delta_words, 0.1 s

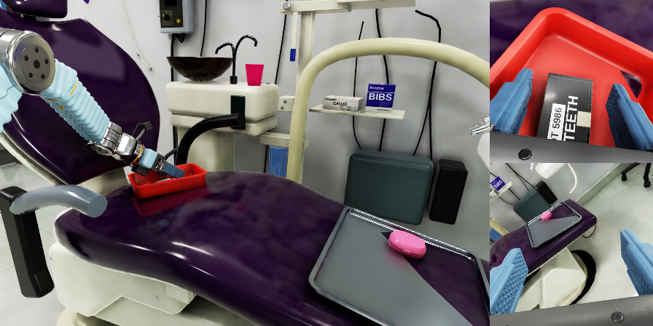R 0 75 -179, 66 24 71, 61 39 -70, 94. L -216 328 897, 62 60 51, 70 -13 -70, 75. Camera 856, 1 31 95, 100 -2 0

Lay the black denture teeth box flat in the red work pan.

R right 0 tipaway 0 L left 9 up 34 near 4 tipaway 0 open 19
